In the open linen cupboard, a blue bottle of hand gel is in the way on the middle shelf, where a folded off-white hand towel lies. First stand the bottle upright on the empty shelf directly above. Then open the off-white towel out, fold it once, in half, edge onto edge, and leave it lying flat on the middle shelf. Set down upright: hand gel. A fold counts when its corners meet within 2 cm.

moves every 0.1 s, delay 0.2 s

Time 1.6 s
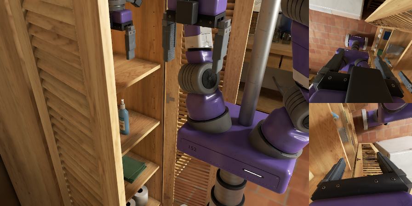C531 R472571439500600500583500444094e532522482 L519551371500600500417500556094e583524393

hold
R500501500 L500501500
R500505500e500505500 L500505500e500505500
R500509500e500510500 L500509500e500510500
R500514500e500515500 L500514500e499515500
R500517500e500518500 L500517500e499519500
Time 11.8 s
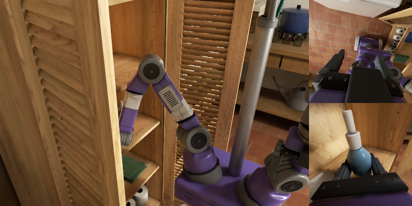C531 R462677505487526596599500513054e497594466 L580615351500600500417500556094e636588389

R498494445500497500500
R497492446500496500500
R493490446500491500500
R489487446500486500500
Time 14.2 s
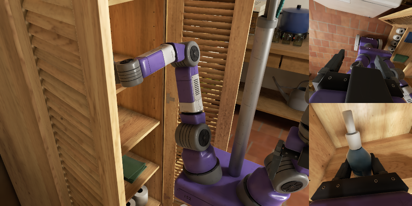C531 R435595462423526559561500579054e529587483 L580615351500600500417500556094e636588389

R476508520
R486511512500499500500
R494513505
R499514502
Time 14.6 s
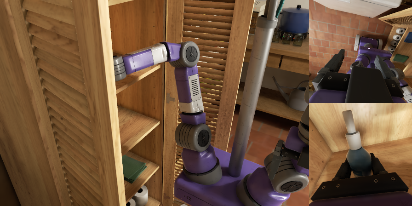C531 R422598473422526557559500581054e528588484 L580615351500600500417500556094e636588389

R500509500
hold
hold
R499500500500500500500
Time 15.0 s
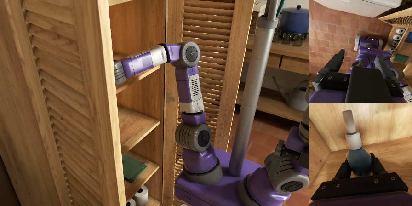C531 R422601473422525557559500581054e528588484 L580615350500600500417500556094e636588389

hold
hold
R501500500
hold
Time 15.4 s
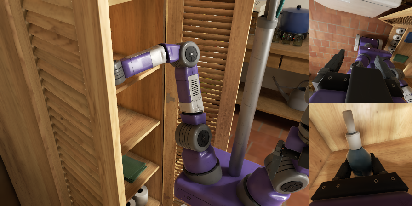C531 R421601473422525557559500581054e528588484 L580615351500600500417500556094e636588389

R500501500500500500540
hold
hold
hold
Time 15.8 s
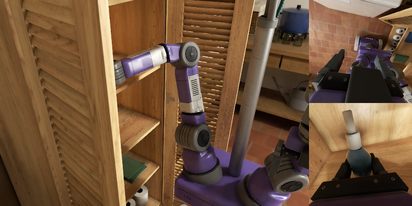C531 R421601473421525557559500581054e528588484 L580615350500600500417500556094e636588389

R500500500
hold
hold
hold
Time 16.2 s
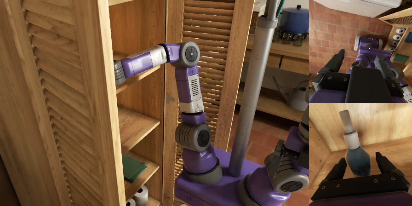C531 R421601473422525557559500581094e528588484 L580615350500600500417500556094e636588389

hold
hold
R509502494499500499500
R518503487499500498500
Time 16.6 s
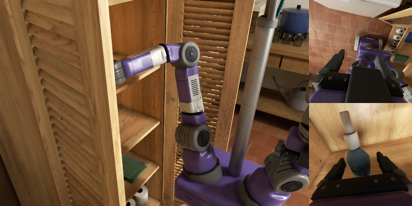C531 R421601473422525557559500581094e528588484 L580615350500600500417500556094e636588389

R527501481
R533499476499499498500
R537502473497498496500
R537506471496498495500
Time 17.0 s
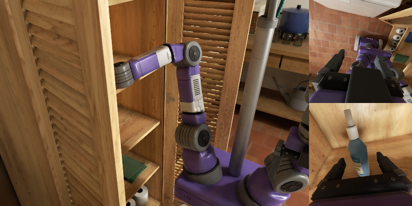C531 R430602467422527556558500581094e530588485 L580615350500600500417500556094e636588389

R536510472496498493500
R532513475495497492500
R525512481495498493500
R518509486497499495500
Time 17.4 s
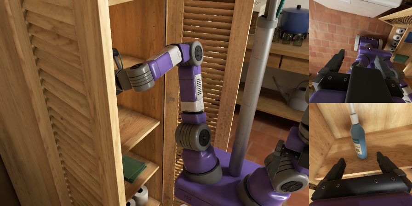C531 R448605454423538551555500584094e533588487 L580615350500600500417500556094e636588389

R509505492499499497500
hold
hold
hold
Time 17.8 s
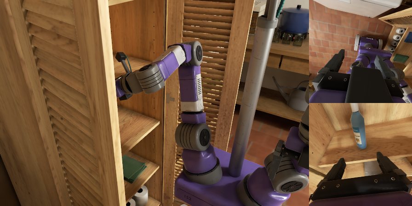C531 R453608450424543548553500585094e533588487 L580615350500600500417500556094e636588389

hold
R499502499
R497506496499499499500
R493511491499498497500
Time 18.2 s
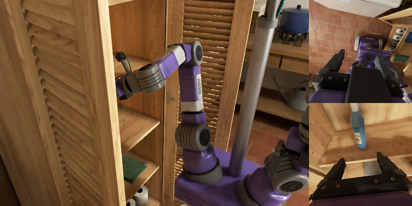C531 R453608450424543548553500585094e533588487 L580615351500600500417500556094e636588389

R490518486500497496500
R488524482500496495500
R487531478500495494500e482498489
R487538475499494492500e479499486
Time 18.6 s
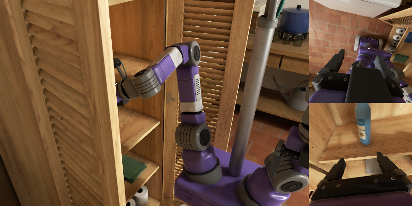C531 R449615444424548545550497587094e529587484 L580615350500600500417500556094e636588389

R487545471499493491500e479499482
R489552469499493490500
R492557468499493488500
R496563469499494487500
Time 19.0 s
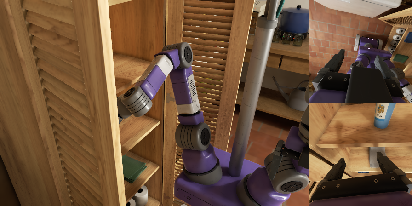C531 R444632434427556538542493591094e522587478 L580615351500600500417500556094e636588389

R500568471499495487500
R506572473499495486500
R511574476499496486500e480506461
R516575481499498486500e484508456
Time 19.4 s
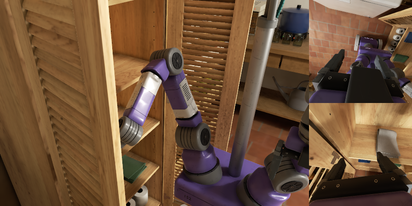C531 R443664419438572531531486594094e508588461 L580615350500600500417500556094e636588389

R521573486499499487500e486510455
R524572495500501487500e487514454
R526568501501503488500e491516452
R527564507501504489500e495519451
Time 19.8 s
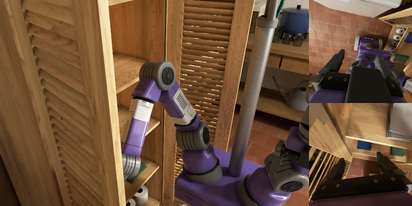C531 R452697413453583531527480594094e502593440 L580615351500600500417500556094e636588389

R527558513501505491500e500521452
R525551519502506493500e504524452
R521544524503507496500e507526453
R517537526502508498500e510528455
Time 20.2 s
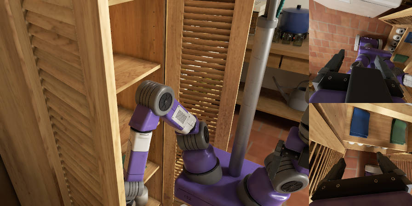C531 R462720417466587535530474592094e501600424 L580615350500600500417500556094e636588389

R513531528502508500500e514529458
R508523528502508503500e517530461
R503516527502508505500e519531465
R498510525501507507500
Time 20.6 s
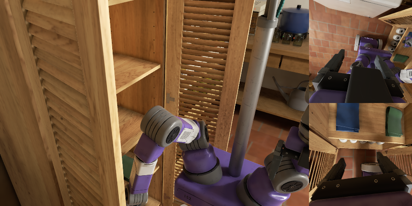C531 R469737431472586543542470586094e507616399 L580615350500600500417500556094e636588389

R494505524500505508500
R491500520500504509500
R488496516500503510500
R486493513499502510500
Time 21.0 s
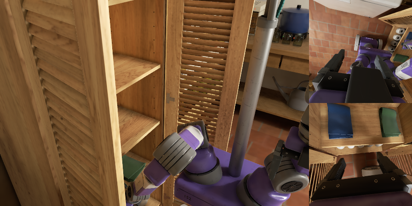C531 R467740440467582546552475582094e514626389 L580615350500600500417500556094e636588389

R485490510498502510500
R485489506498501510500
R485488503498499510500e522527489
R486488501498498509500e522527490
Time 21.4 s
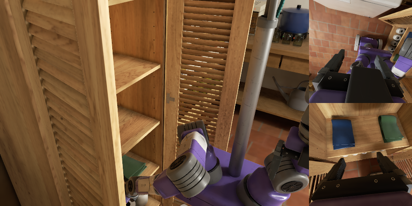C531 R460736445455577545558486580094e526640380 L580615351500600500417500556094e636588389

R488488499498499508500e517521494
R490489498498499507500e514517496
R492491498498498505500e511515497
R494493498498498504500e508511498
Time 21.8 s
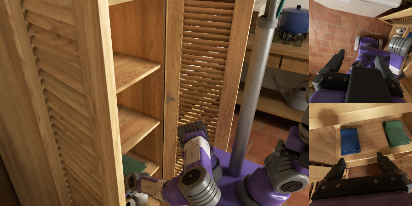C531 R454731445445572542558496582094e534650377 L580615351500600500417500556094e636588389

R496496499e504507499
R498498499500500501500
R499499500500500501500
hold
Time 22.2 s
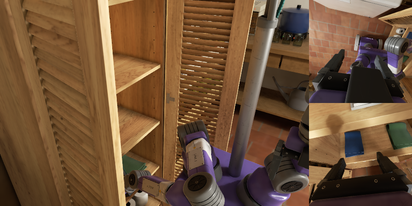C531 R453729445442571540556500583094e536653376 L580615351500600500417500556094e636588389

R500500500
hold
hold
Re506513499
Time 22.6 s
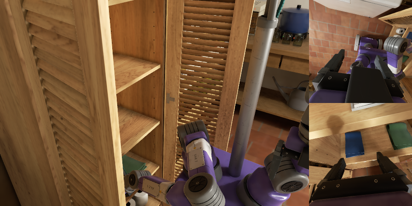C531 R453729445441571540556500583094e536653376 L580615351500600500417500556094e636588389

Re512524498
Re514530499
Re514530500
Re514534502
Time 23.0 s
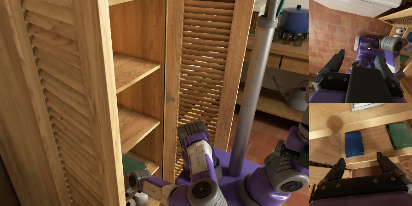C531 R452729445441571540556500583094e540662376 L580615350500600500417500556094e636588389

Re514537504
Re512534505
hold
hold
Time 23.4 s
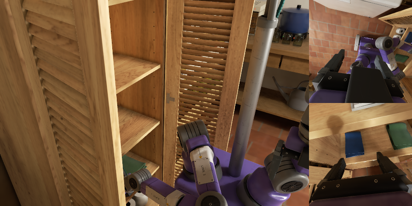C531 R453729445441571540556500583094e545673376 L580615350500600500417500556094e636588389

hold
Re501504501
Re503511503
Re505518505
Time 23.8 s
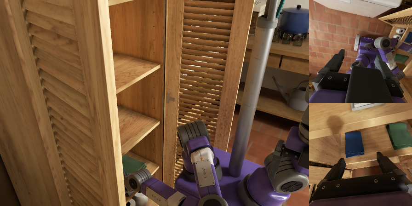C531 R453729445441571540556500583094e547678377 L580615351500600500417500556094e636588389

Re505519505
hold
hold
hold
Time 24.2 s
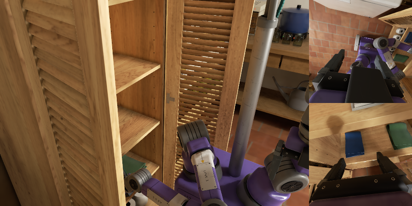C531 R453729445441571540556500583094e549684379 L580615350500600500417500556094e636588389

hold
R498488500e494482495
R495474499500499500500e488458490
R493461499500498500500e483438491
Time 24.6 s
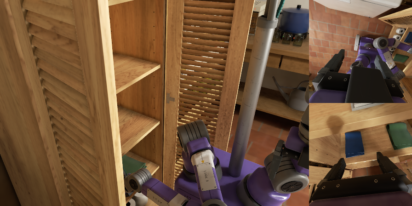C531 R452727444441571540556500583094e548682378 L580615350500600500417500556094e636588389

R492452501500497500500e486435495
R489449504500497500500e486446500
R486451509501496500500e483460503
R481461520501491500500e466472505
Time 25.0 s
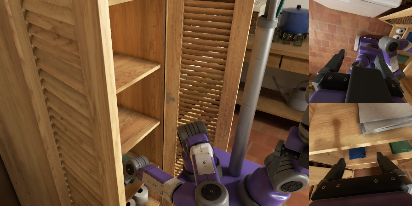C531 R449710445440571537553500585094e543661376 L580615350500600500417500556094e636588389

R476471530500485500500e445479509
R473478537500483500500e431483516
R472481540500483500500e425482526
R473485541500482500500e426480535
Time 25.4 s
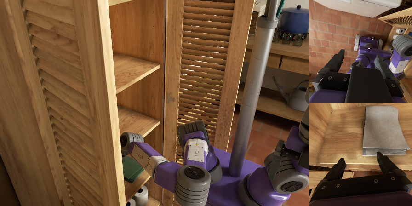C531 R440694455435571527539500592094e527647378 L580615350500600500417500556094e636588389

R475489540500482500500e432480544
R481495534500482500500e443484546
R485499527500481499500
R488503524500481499500
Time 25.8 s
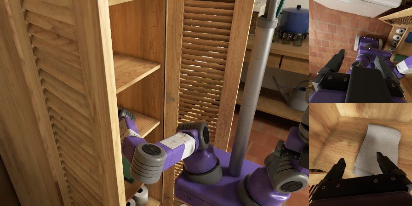C531 R428688474431572507510500600094e490637398 L580615351500600500417500556094e636588389

R489506524500482498500
R489506525500482498500
R489507524500482498500
R492508520500485499500e479506539
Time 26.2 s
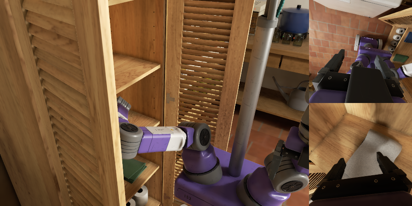C531 R423690484433573488482500598094e474633419 L580615350500600500417500556094e636588389

R494511515500489499500
R497517508500494500500
R499519503500498500500
R500513501
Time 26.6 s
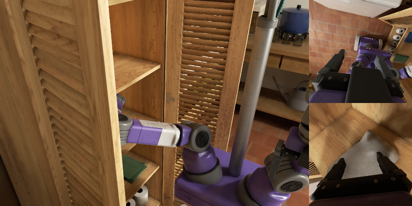C531 R420694491437574477465500594094e468635431 L580615350500600500417500556094e636588389

hold
hold
hold
hold
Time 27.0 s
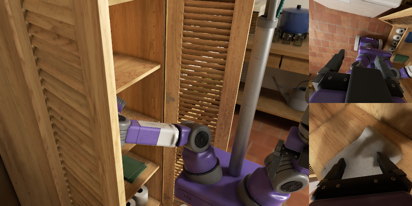C531 R420699491438574476464500593094e466638433 L580615351500600500417500556094e636588389

R500502500
hold
R500501500
R500501500
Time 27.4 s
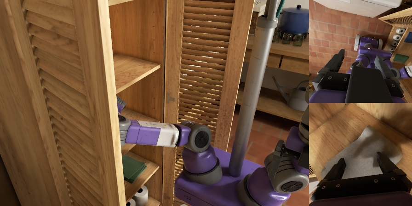C531 R420699491438574476464500593094e466638433 L580615351500600500417500556094e636588389

R500502500
R500502500
hold
hold
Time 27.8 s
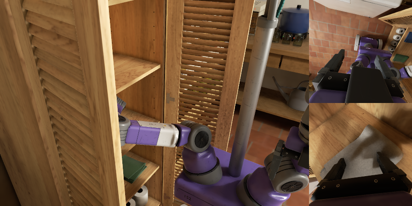C531 R420700491438574476464500593094e466638433 L580615351500600500417500556094e636588389

hold
R498501499500504500500
R496502499500508500500
R495501498501512500500
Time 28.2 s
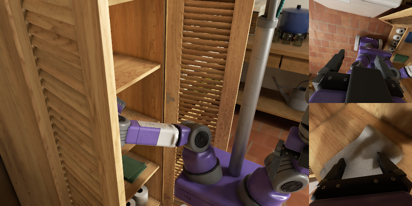C531 R420700491437574477465500594094e466638433 L580615351500600500417500556094e636588389

R494501497501515500500
R493502496500517500500
R492502497500517500500
R493501497500517500500
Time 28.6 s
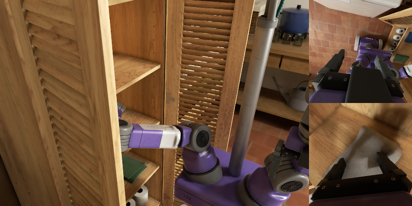C531 R417701490434575492487500599094e469638424 L580615350500600500417500556094e636588389

R493501497500518501500
R493502497500518501500
R494502497500517500500
R493501497500517500500
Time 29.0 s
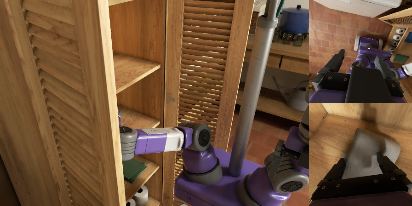C531 R414701489433574509514500599094e475639414 L580615350500600500417500556094e636588389

R493502497501518500500
R493502497501518500500
R492502497500517500500
R491502498499517500500
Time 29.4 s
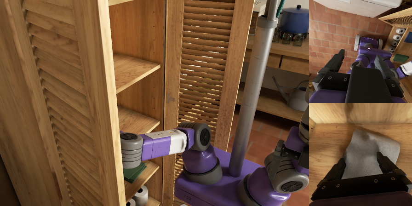C531 R411702488438574527540500592094e480639407 L580615350500600500417500556094e636588389

R491503498500518500500
R491503498500518500500
R490502498500517500500
R490503498499517500500
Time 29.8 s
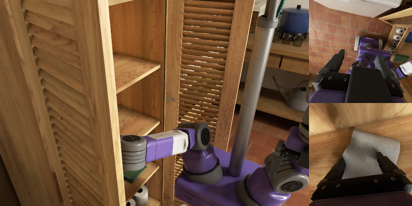C531 R408702487447574542562500578094e482639405 L580615350500600500417500556094e636588389

R490504499499518500500
R488504500499518500500
R487503502500518499500
R486504503499517499500
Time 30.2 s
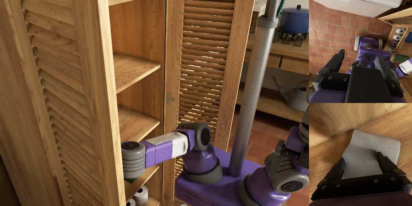C531 R404702486458574553578500562094e481644403 L580615350500600500417500556094e636588389

R486504504499516500500
R489504504499513500500
R492504503500509500500
R495504502500505500500
